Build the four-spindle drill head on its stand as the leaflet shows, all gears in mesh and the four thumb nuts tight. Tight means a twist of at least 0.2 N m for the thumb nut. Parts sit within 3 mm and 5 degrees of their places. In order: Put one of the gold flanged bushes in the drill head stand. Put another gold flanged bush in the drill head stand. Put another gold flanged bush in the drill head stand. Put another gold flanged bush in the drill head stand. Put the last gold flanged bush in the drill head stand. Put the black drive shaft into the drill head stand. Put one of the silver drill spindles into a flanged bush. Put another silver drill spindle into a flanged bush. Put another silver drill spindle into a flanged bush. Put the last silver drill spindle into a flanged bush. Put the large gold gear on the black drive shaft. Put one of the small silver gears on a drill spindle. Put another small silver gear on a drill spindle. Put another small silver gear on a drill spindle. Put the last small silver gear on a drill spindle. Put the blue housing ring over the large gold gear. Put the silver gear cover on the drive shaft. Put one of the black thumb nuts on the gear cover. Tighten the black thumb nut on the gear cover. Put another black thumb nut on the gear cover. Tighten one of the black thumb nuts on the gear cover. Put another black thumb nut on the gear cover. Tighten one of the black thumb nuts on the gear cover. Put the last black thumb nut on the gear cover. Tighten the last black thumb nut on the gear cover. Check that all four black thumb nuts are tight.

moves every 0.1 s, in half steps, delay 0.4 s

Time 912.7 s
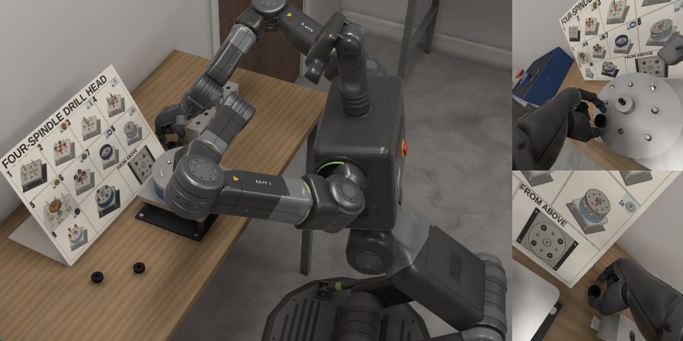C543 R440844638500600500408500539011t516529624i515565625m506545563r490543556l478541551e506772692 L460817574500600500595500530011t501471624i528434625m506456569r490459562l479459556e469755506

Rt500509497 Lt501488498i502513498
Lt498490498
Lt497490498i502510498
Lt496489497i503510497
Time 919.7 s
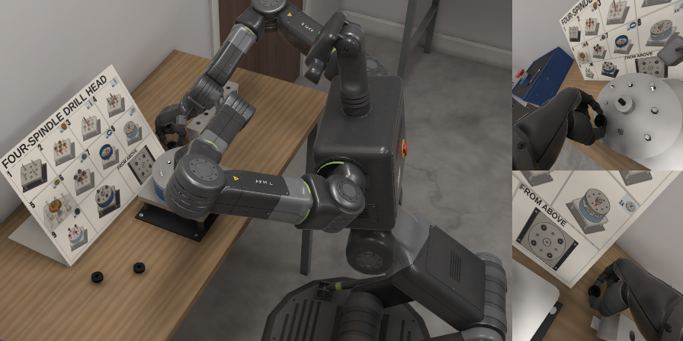C543 R440844638500600500408500539011t515529624i515565625m506545563r490543556l478541551e506772692 L460817574500600500595500530010t512471625i523437625m506456569r490459562l479459556e469755506

Lt490499498i505496500
L502498496t499503499i500494500
Lt508508500i491492500
L503496500t515508500i485492500
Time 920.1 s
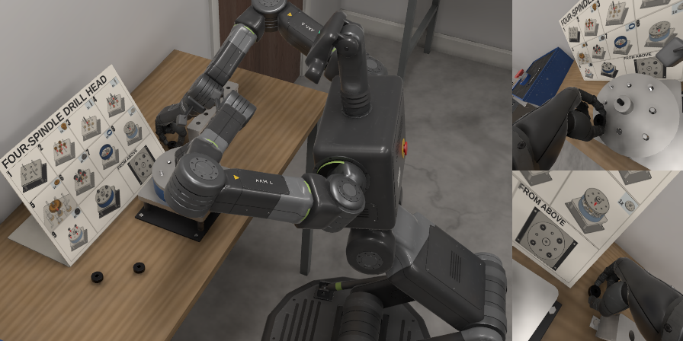C543 R440844639500600500408500539011t515529624i515565625m506545563r490543556l478541551e506772692 L460817575500600500595500530006t507469626i528442625m506456569r490459562l479459556e469755506

Lt516506500i485495500
Rt502510498i501492498 Lt510500500i491501500
Lt505493499i498508499
Lt501487498i501512498
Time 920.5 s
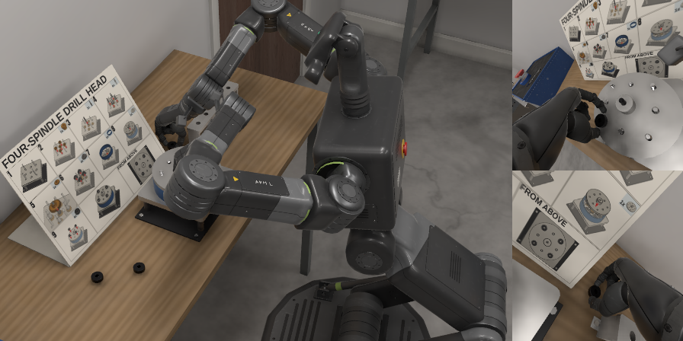C543 R440844638500600500408500538011t514528624i516565625m506545563r490543556l478541551e506772692 L460817574500600500595500530010t501471624i529435625m506456569r490459562l479459556e469755506

Lt498488498i501512498
Li502510498
Lt497490498
Lt496489497i504511497
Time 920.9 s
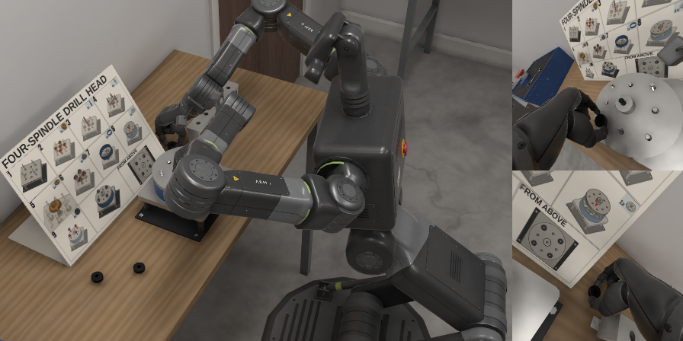C543 R440844638500600500408500539011t514528624i516565625m506545563r490543556l478541551e506772692 L460817574500600500595500530015t516474624i515433625m506456569r490459562l479459556e469755506

Lt495488498i505511497
Lt494487498i505512497
Lt494486498i505513497
Lt495485498i504513497
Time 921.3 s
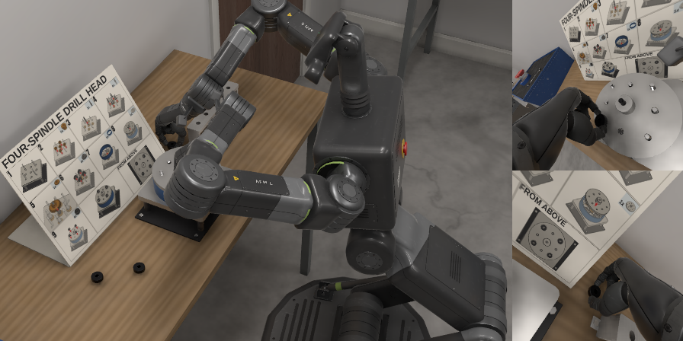C543 R440844638500600500408500539011t515528624i516565625m506545563r490543556l478541551e506772692 L460817574500600500595500530011t514471624i516435625m506456569r490459562l479459556e469755506

Lt496484497i502513497
Lt491494499i503502500
Lt490497498i504499500
Lt490498498i505497500
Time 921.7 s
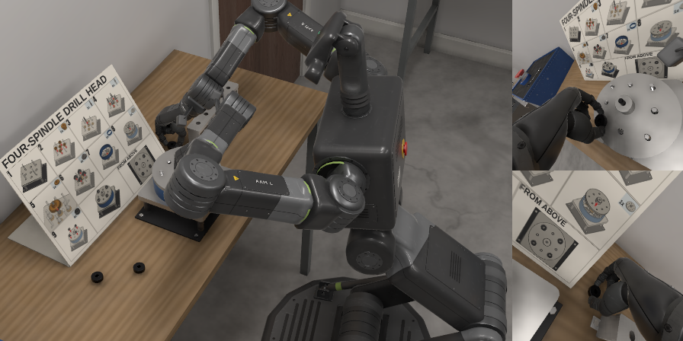C543 R440844638500600500408500539011t515528624i516565625m506545563r490543556l478541551e506772692 L460817575500600500595500530009t510470625i525438625m506456569r490459562l479459556e469755506

L502498496t498502499i502496500
Lt505507500i495493500
Lt513509500i487492500
Lt516507500i484493500
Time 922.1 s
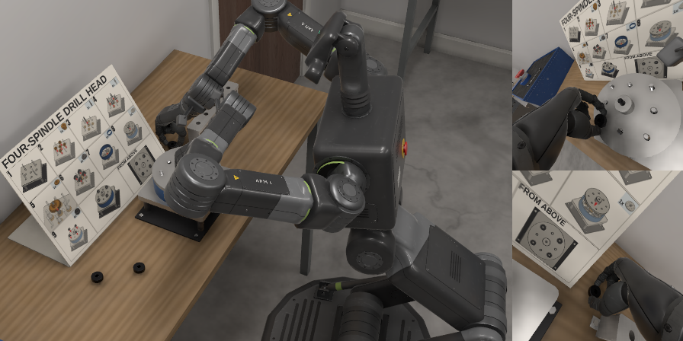C543 R440844639500600500408500539011t515529624i516565625m506545563r490543556l478541551e506772692 L460817574500600500595500530004t500467625i530440625m506456569r490459562l479459556e469755506

Rt503510498 Lt513502500i489498500
Lt507495499i495505499
Lt503489498i500511498
Lt501488498i501513498
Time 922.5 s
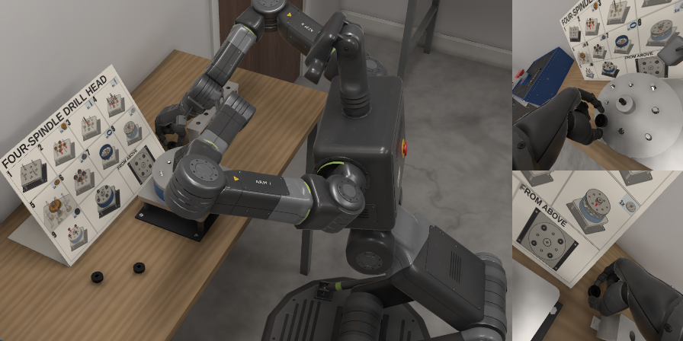C543 R440844638500600500408500539011t515529624i516565625m506545563r490543556l478541551e506772692 L460817574500600500595500530015t507474624i523432625m506456569r490459562l479459556e469755505

Lt498490498
Rt500510497 Lt497490498i502510498
Lt496489497i503511497
Lt496488498i505511497
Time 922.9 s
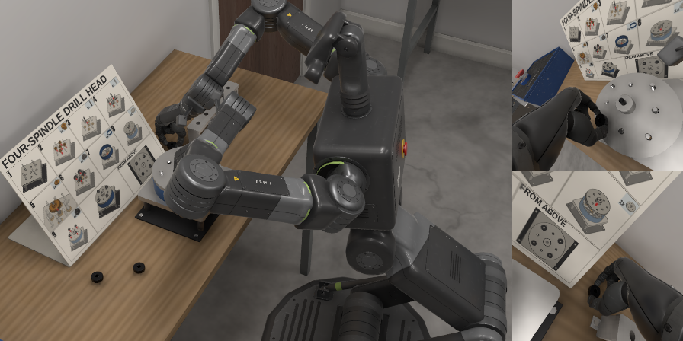C543 R440844638500600500408500539011t516529624i516565625m506545563r490543556l478541551e506772692 L460817574500600500595500530012t516472624i515434625m506456569r490459562l479459556e469755506

Lt495488498i506512497
Lt494486498i506512497
Lt494485498i504513497
Lt495485498i502513497
Lt496485497i500512497
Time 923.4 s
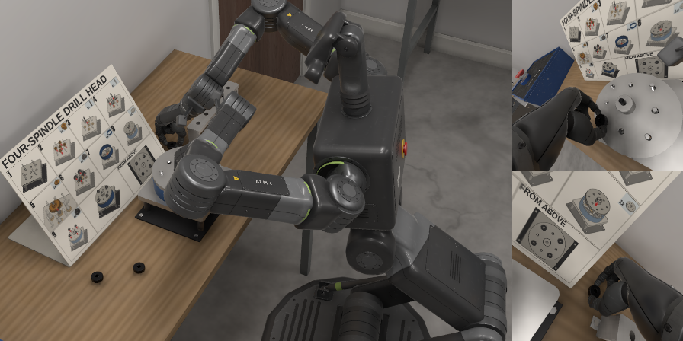C543 R440844638500600500408500539011t516529624i516565625m506545563r490543556l478541551e506772692 L460817574500600500595500530011t514471624i518435625m506456569r490459562l479459556e469755506

Lt490496498i503501500
Lt489498498i505497500
Lt491500498i503495500
Lt501505499i498493500
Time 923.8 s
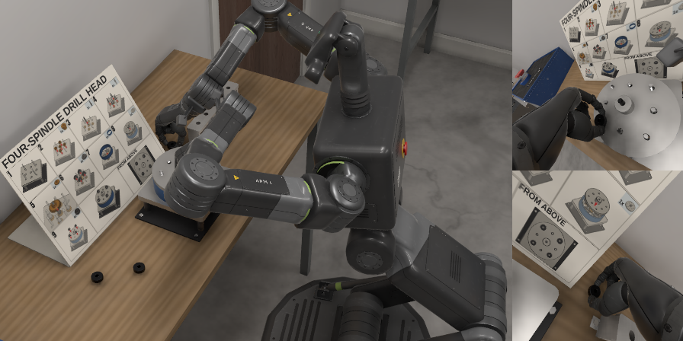C543 R440844639500600500408500539011t516529624i516565625m506545563r490543556l478541551e506772692 L460817575500600500595500530006t509469626i528440625m506456569r490459562l479459556e469755506

Lt510508500i490492500
Lt516508500i485493500
Lt515504500i487497500
Lt509499500i493502500
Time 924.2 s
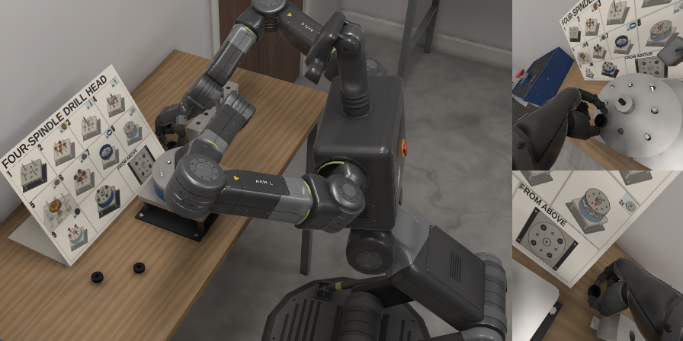C543 R440844638500600500408500539011t516529624i515565625m506545563r490543556l478541551e506772692 L460817574500600500595500530005t498467624i532439625m506456569r490459562l479459556e469755506

Lt503492499i498508499
Lt501488498i501512498
Lt498489498i501511498
Lt498490498
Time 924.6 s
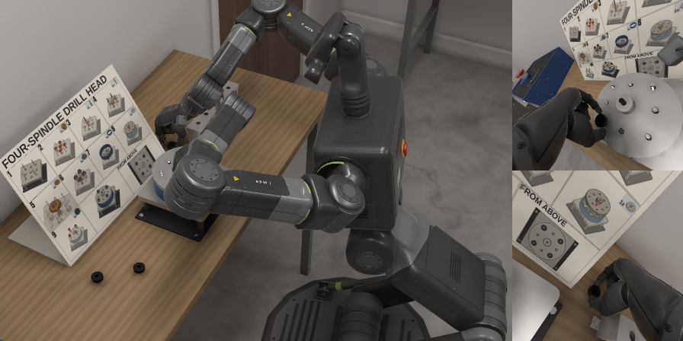C543 R440844638500600500408500539011t516529624i515565625m506545563r490543556l478541551e506772692 L460817574500600500595500530017t513475624i518431625m506456569r490459562l479459556e469755505

Lt497490497i503511497
Lt496489498i504511497
Lt495488498i505512497
Lt494487498i505512497
Lt494486498i505513497
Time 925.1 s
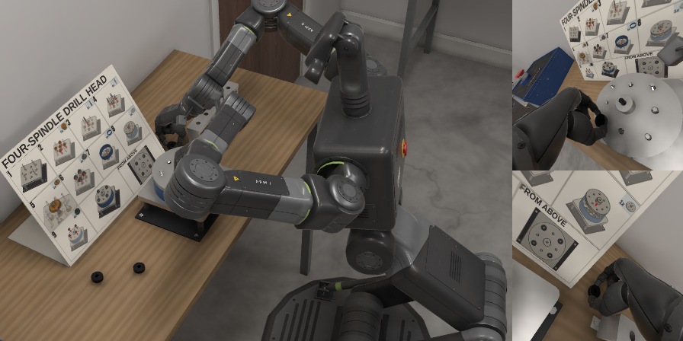C543 R440844638500600500408500539011t516529624i515565625m506545563r490543556l478541551e506772692 L460817574500600500595500530011t515471624i515435625m506456569r490459562l479459556e469755506

Lt494485498i503514497
Lt496485497i501513497
Lt498488498i500509498
Lt495493498i501504499
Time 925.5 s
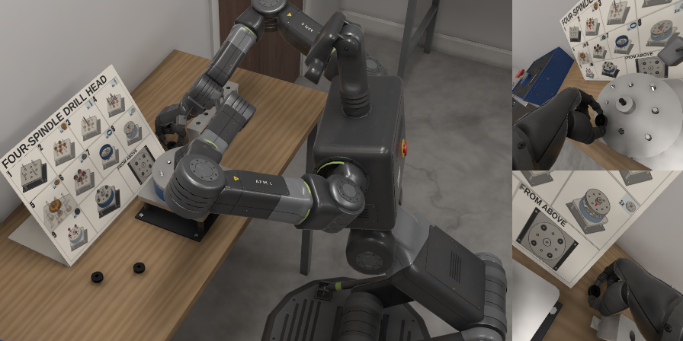C543 R440844638500600500408500539011t516529624i515565625m506545563r490543556l478541551e506772692 L460817574500600500595500530010t511471625i523436625m506456569r490459562l479459556e469755506

Lt490497498i503498500
Lt490499498i504496500
Lt497503499i500493500
L502498499t506508500i493491500
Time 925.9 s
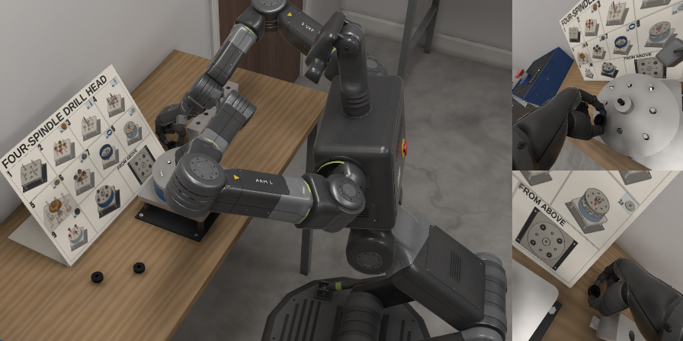C543 R440844639500600500408500539011t516529624i515565625m506545563r490543556l478541551e506772692 L460817575500600500595500530005t508469626i529442625m506456569r490459562l479459556e469755506

Lt513508500i487492500
Lt514506500i486495500
Lt499499500i500501500m500500501
Lt503501500i496500500m500501504r500500502l500500502
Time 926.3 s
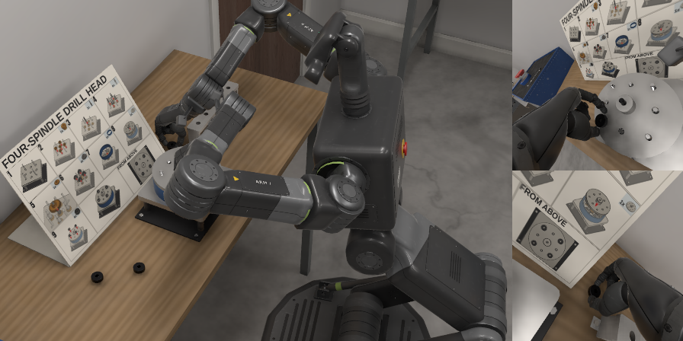C543 R440844638500600500408500539011t516529624i515565625m506545563r490543556l478541551e506772692 L460817574500600500595500530008t499469624i531437625m506456569r490459562l479459556e469755506

Lt504501500i497499500m500501505r500501503l500502503
Lt506503499i495498500r500501503
Lt503504500i498497500l500500502
Lt501503500r500500501l500500501
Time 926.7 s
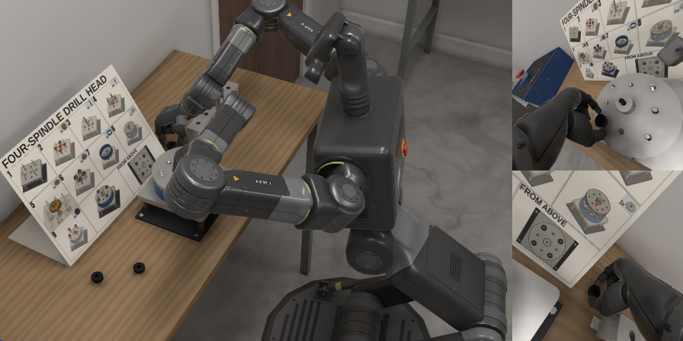C543 R440844638500600500408500539011t516529624i515565625m506545563r490543556l478541551e506772692 L460817574500600500595500530016t509474625i521431625m506456570r490459562l479459556e469755506

hold
L502500499
hold
L503502500
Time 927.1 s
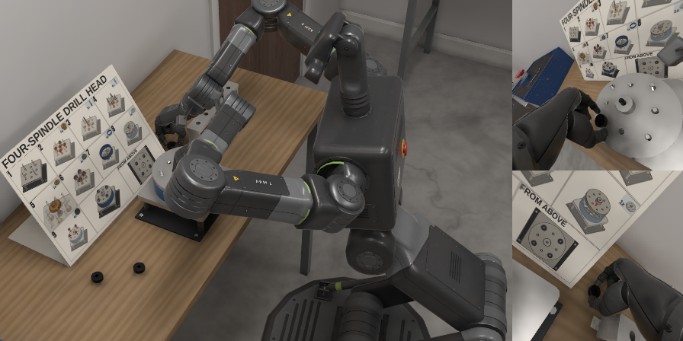C543 R440844638500600500408500539011t516529624i515565625m506545563r490543556l478541551e506772692 L460817574500600500595500530021t515478624i516428625m506457574r490460566l479461559e469755506

hold
L502500499
hold
L502500499
hold
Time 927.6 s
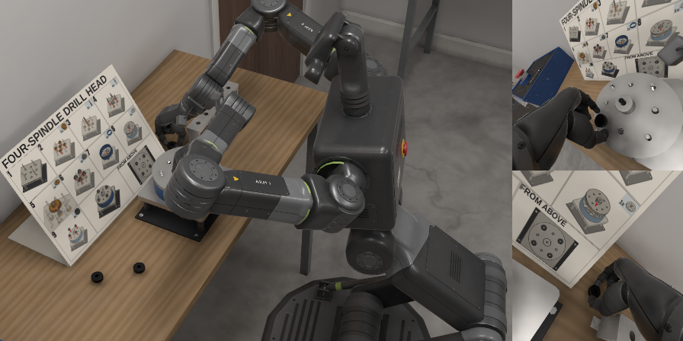C543 R440844638500600500408500539011t516529624i515565625m506545563r490543556l478541551e506772692 L460817574500600500595500530022t515479624i515428625m506457574r490460566l479461560e469755506

hold
hold
L502500499
hold
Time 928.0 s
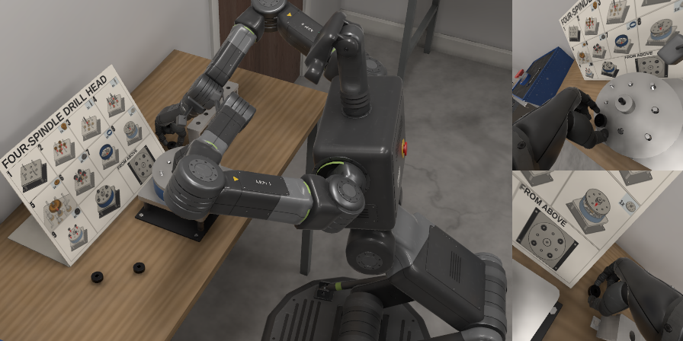C543 R440844638500600500408500539011t516529624i515565625m506545563r490543556l478541551e506772692 L460818574500600500595500530022t515479624i515428625m506457574r490460566l479461560e469755506

hold
Rt500505499
Rr500500501
Rt500503500i500496499
Rt500504499i500495499
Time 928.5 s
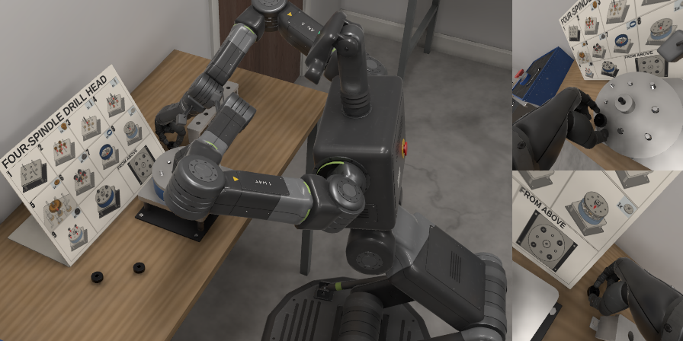C543 R440843638499600500408499539003t516534623i516561624m507545563r490543555l478541551e506772692 L460818574500600500595500530022t515479624i515428625m506457574r490460566l479461560e469755506

hold
Rt500505499i500495499r500500499
L503498500
L503496500
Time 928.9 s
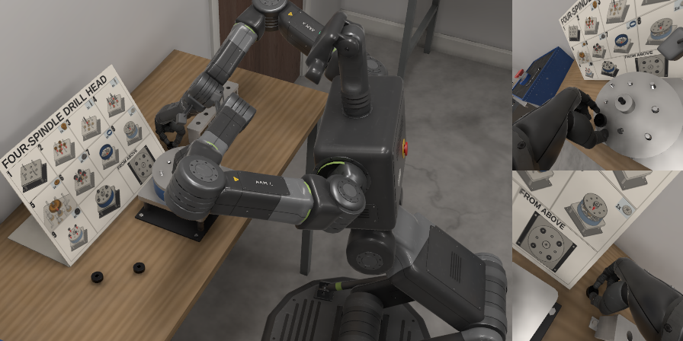C543 R439843638499600500408499539001t516535623i516559624m507545563r490543556l478541551e506772692 L460818574500600500595500530022t515479624i515428625m506457574r490460566l479461560e469755506

Rt500504499i501495498 L501494502
Rt500504499 L500492500
L503492500
hold
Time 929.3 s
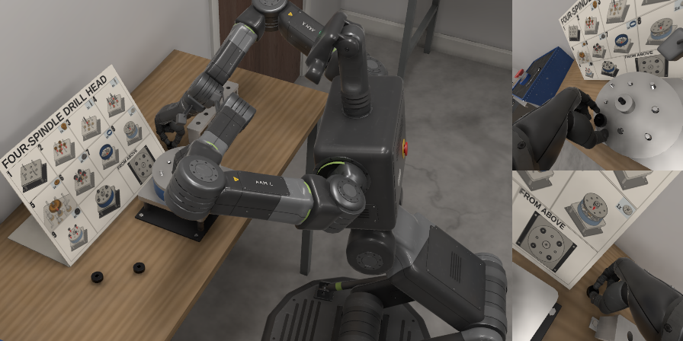C543 R439843638499600500408499539000t516537622i516558624m507545563r490543556l478541551e506772692 L460818574500600500595500530022t515479624i515427625m506457574r490460566l479461560e469755506

hold
hold
Lt500494500i500504500
hold
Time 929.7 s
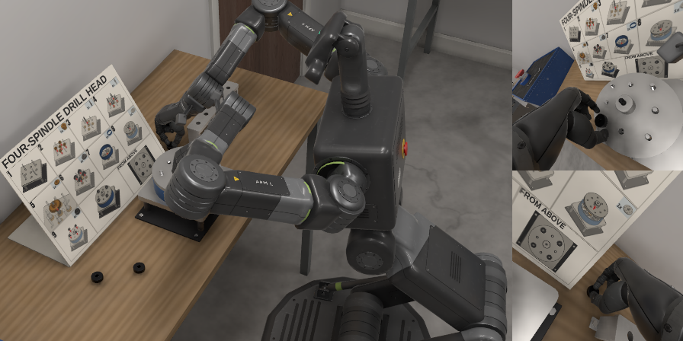C543 R439843638499600500408499539000t516537623i516558624m506545563r490543556l478541551e506772692 L460817574500600500595500530022t515479624i515428625m506457574r490460566l479461560e469755506

Li500504500
Lt500495500i500504500
Lt500496500i500504500
Lt500496500i500504500
Lt500497499i500503499
Lt501493498i501507498m500500498r500500498l500500498
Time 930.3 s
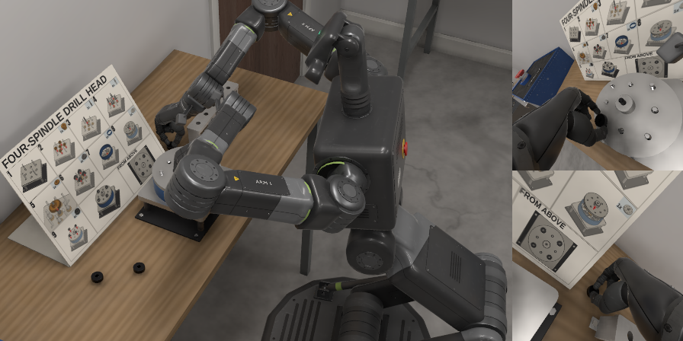C543 R439843638499600500408499539000t516537623i516558624m506545563r490543556l478541551e506772692 L460817574500600500595500530014t515473624i515432625m506457574r490460566l479461560e469755506

Lt501488496i502512496m500500497r500500497l501500497
Lm500500497r500500497
Lt501487497i501512497m500500497r500500497l501499497
Lm500500497r500500497
Lm500500497r500500497l500500498
Lm500500497r500500497l500500498
hold
Lm500500497r500499497l500499498
hold
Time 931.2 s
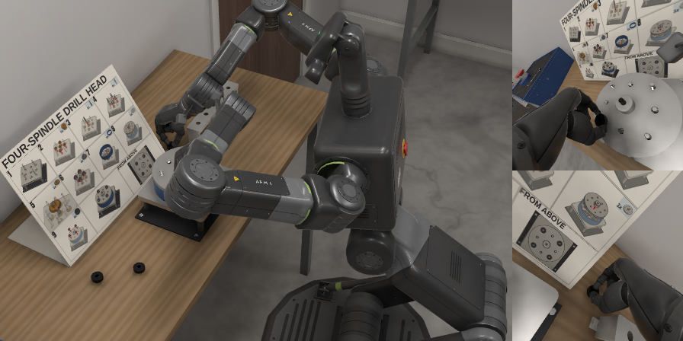C543 R439843638499600500408499539000t516537623i516558624m506545563r490543556l478541551e506772692 L460817574500600500595500530010t515471624i515434625m506456570r490460562l479460555e469755506

Lm500500497l500499498
hold
Lm500499498r500499499l500499499
hold
hold
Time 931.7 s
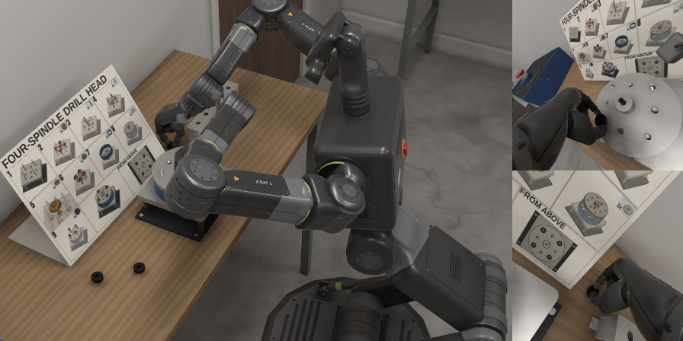C543 R439843638499600500408499539000t516537623i516558624m506545563r490543556l478541551e506772692 L460817574500600500595500530010t515470624i515434625m506456566r490459558l479460552e469755506

Lr499499499
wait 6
L502498499500506500500
L502498499500518500500
L502498499500528500500
L500498500500530500500
L500498500500532500500
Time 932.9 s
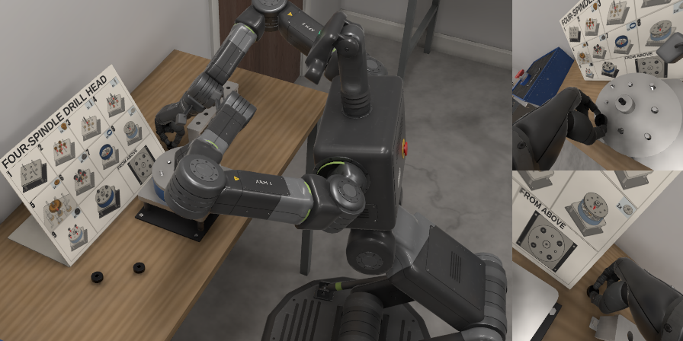C543 R439843638499600500408499539000t516537623i516558624m506545563r490543556l478541551e506772692 L460817574500600500595500530011t515470624i515434625m506455563r490458556l478458551e469755506

L500498500500532500500
L500498500500532500500t497488496r500499500
L501498502500532500500
L503498500501532502500
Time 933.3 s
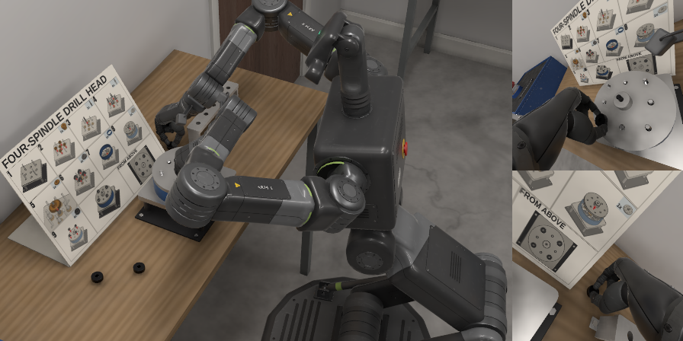C543 R439843638499600500408499539000t516537622i516558624m506545563r490543556l478541551e506772692 L460817574500600499599500514011t517470625i515434625m506455563r490458556l478458551e470757501

L503498500501534502500
L502498499500534500500t494489497
L500498497500532500500
L502498499502532499500
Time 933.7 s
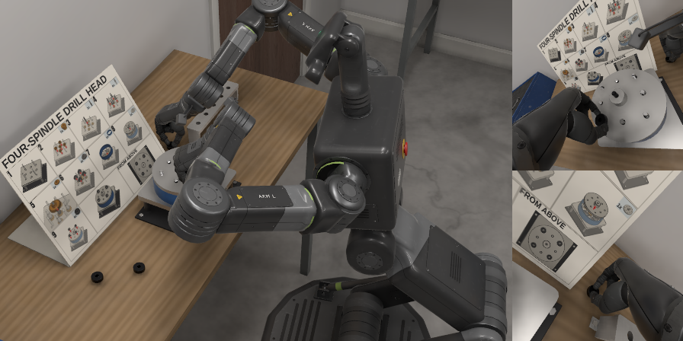C543 R439843638499600500408499539000t516537622i516558624m506545563r490543556l478541551e506772692 L460817574500600499600500491011t519470624i515434625m506455563r490457556l478458551e472760494

L500498500500532500500
L502498499500532500500t492490496i502513496
L500498497500532500500
L500498497499532498500
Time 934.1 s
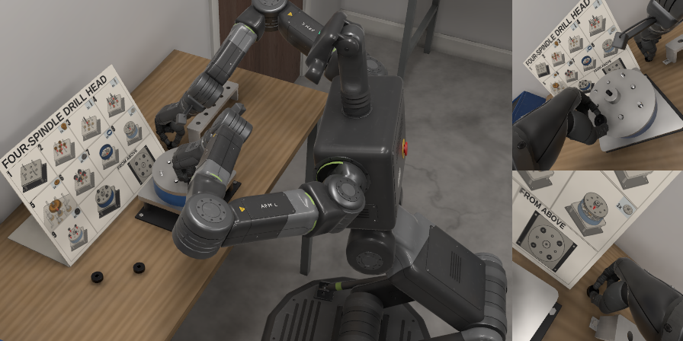C543 R439843638499600499408499539000t516537623i516558624m506545563r490543556l478541551e506772692 L460817575499600499595500468010t519470624i515434625m506455563r490457556l478458551e474764488

L502498499499532498500
L500498500500526500500
hold
L499498496500504500500
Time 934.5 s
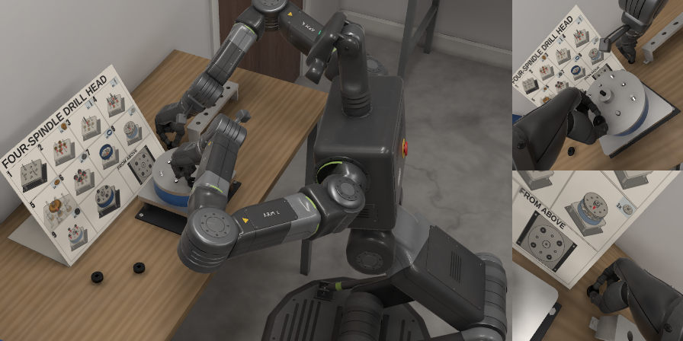C543 R439843638499600499408499539000t516537623i516558624m506545563r490543556l478541551e506772692 L460817575499600500584500446008t519469624i515436625m506456563r490457556l478458551e476768482

hold
hold
L497498497500514500500
L500498497500544500500
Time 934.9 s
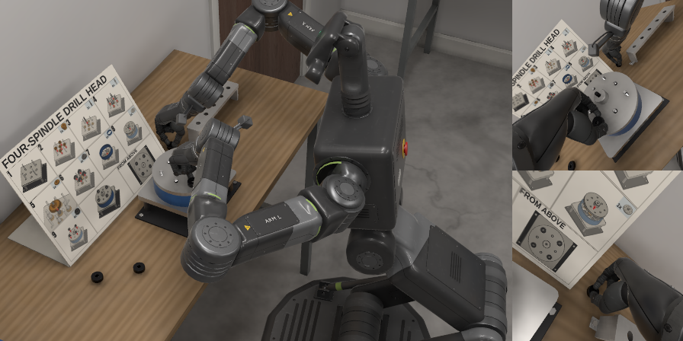C543 R440843638499600500408499539000t516537623i516558624m506545563r490543556l478541551e506772692 L461817576500600499574500432007t519468623i515437624m506456563r490457556l478458551e477770480

L500498497499568498500
L500498497500576500500t493491497i502507498m500499500
L499498498500574500500
L499496498502570499500i501504499
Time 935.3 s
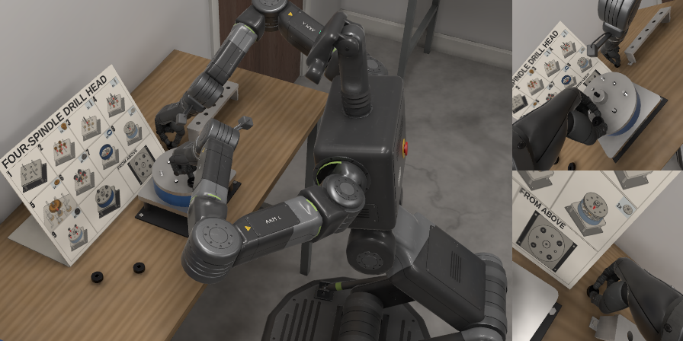C543 R440843638499600499408499539000t516537623i516558624m506545563r490543556l478541551e506772692 L461817576500600500571500429006t518468623i516438624m506456563r490457556l478458551e478771479

L497496500502570499500t492494498i500502499
L498496501500574500500t498494499
L498496501500578500500t497494499i499502500
L498498501502580499500i500502500
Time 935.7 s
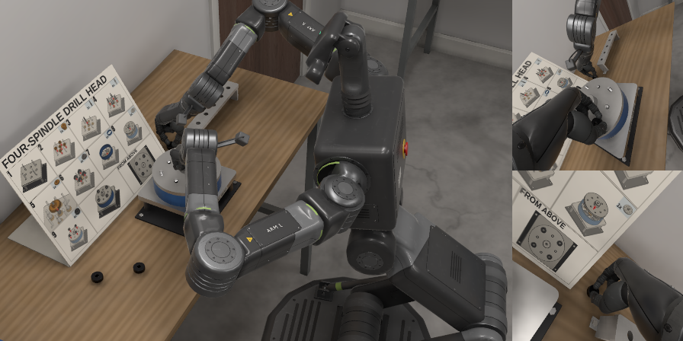C543 R440843638499600500408499539000t516538622i516558624m506545563r490543556l478541551e506772692 L463817576500600499528499404002t518465623i517443623m506455563r490457556l478458551e479776476

L502500499502580499500t495496499i500503500
L500498503500486500500t494496499i500503500
L498498504i500504499
Lt494496499
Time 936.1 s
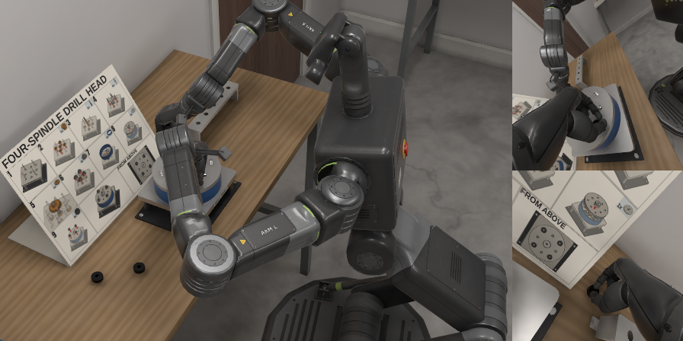C543 R440843638499600500408499539000t516538622i516558624m506545563r490543556l478541551e506772692 L463817575499600499475499403000t521460622i517445622m507455563r490457556l478458551e474781480

Lt496495499i501505499
Lt496495499
L501498502
Lt495501500i500499500m500500502r500501502l500501501
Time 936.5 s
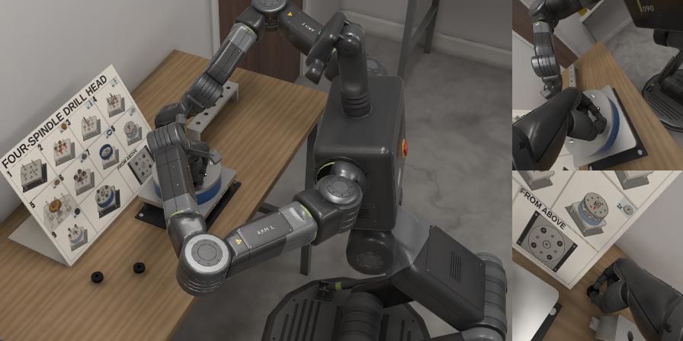C543 R440843638499600500408499539000t516538622i516558624m506545563r490543556l478541551e506772692 L464817575499600500467499406000t521458622i517446623m507455563r490457556l478458551e474783481

Lt495511501i499490501m500503505r500502506l501501503
Lt494518502i498484502m500501507r500502505l501502507
Lt494519502i498486502m500501508r500501507l500501504
Lt493520502i499492501m500500506r500501505
Lt492518501r500501503l500500502
Lt494511500m500500502r500500502
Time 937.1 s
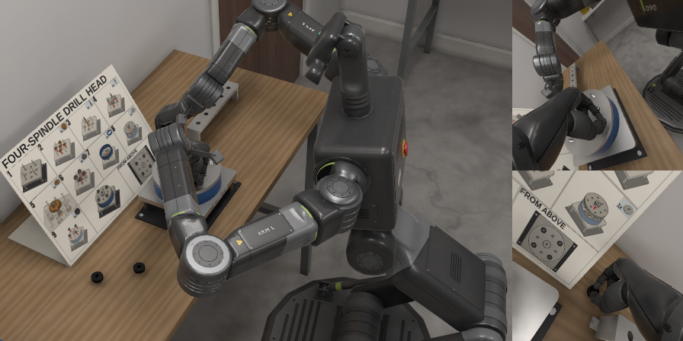C543 R440843638499600500408499539000t516538622i516558624m506545563r490543556l478541551e506772692 L464817575499600500467500406000t521459622i517444624m507456565r490458558l478459552e474783481

Lt499501500r500500501
Lt502495501l500500501
Ll500500501
Lt502495500
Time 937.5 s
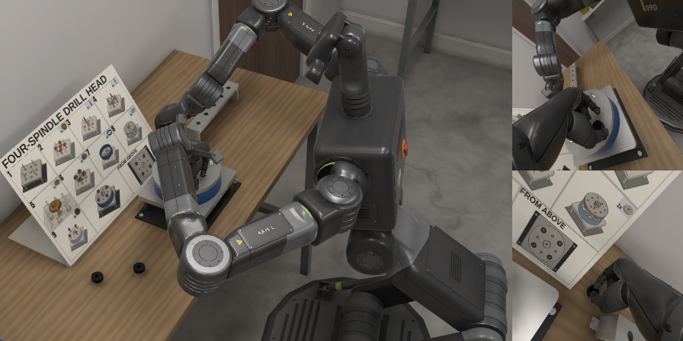C543 R439843638499600500408499539000t516538622i516558624m506545563r490543556l478541551e506772692 L463817575499600500467500405021t514479624i515430625m507457573r490460565l478460557e474783481

hold
hold
hold
hold
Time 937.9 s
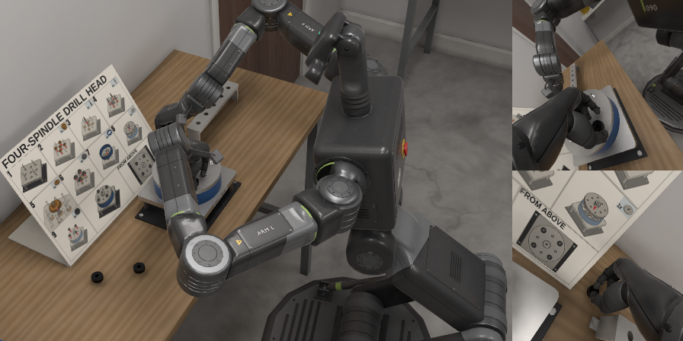C543 R439843638499600500408499539000t516538622i516558624m506545563r490543556l478541551e506772692 L464817575499600500467500405021t514479625i515430625m507457574r490460566l478461559e474783481

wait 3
L501500502
hold
hold
L501498502
Lt500499500
L501498502500496500500
L500498500500474500500
L497498497500452500500t500498500
L498498494500440500500
L498498494501436502500t499500500
L500498494500436503500t500501500
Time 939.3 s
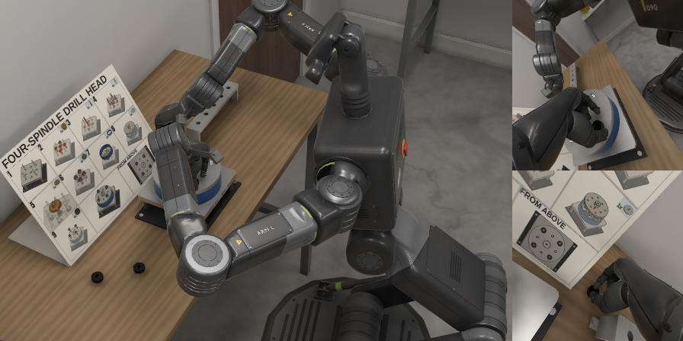C543 R439843638499600500408499539000t516538622i516558624m506545563r490543556l478541551e506772692 L464817575500600500468500405019t515477625i515430625m507457574r490460566l478461559e474783481

L502496496500436500500t500501500
L500498497500436500500
L499498498500436500500
L500498500500438500500
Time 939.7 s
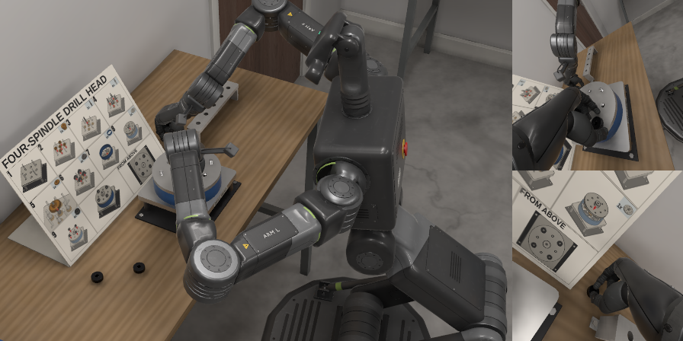C543 R439843638499600500408499539000t516538622i516558624m506545563r490543556l478541551e506772692 L463817574500600499507499400017t515476625i515430625m507457574r490460566l478461559e478781476

L502498499500460500500
L499498498500484500500
L499498498i499503499
hold
